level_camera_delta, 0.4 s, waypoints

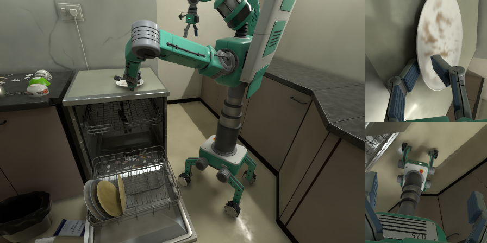R 63 139 1343, 0 100 0, 59 0 81, 116. L -310 412 1089, -28 57 77, -19 -82 54, 21. Base. Camera 1103, 2 52 85, 100 -5 0

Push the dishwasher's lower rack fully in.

R500500500500500500500 L499501500500500500479 B500500500
